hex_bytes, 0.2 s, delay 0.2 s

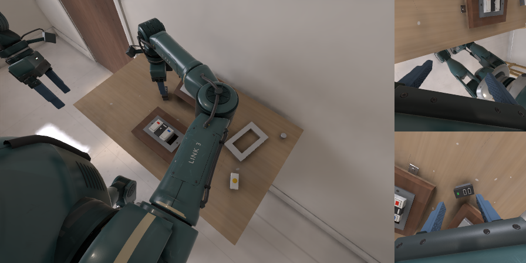R -118 553 471, 0 100 0, -7 0 100, 64. L -394 458 338, 38 87 -32, 39 -47 -80, 110. Base. Camera 647, 2 90 44, 100 -2 0

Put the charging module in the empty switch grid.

7FE81080B8008008006B8800800800800800800000800800800
